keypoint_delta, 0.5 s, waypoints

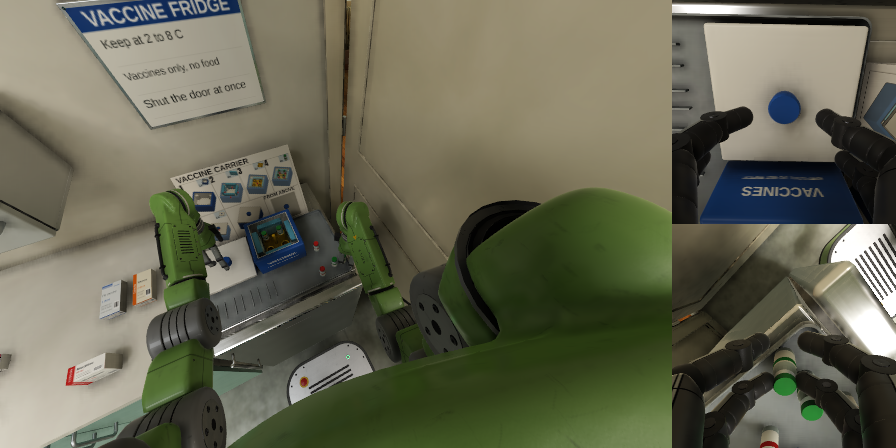R 47 753 366, 0 100 0, -26 0 -97, 20, tips 18 -18 146, 18 18 147, -18 16 148, -18 -16 149. L -407 692 350, 0 100 0, -43 0 90, 47, tips 18 31 147, 18 -32 147, -18 -69 147, -18 51 147. Base. Camera 1660, 0 83 56, 100 0 0

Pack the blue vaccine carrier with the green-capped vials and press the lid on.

R498478500500500496502500504t500500500i500500500m500486497r500515496 L500500500502500496498500504i500499500m500500500r500501500 B500500500
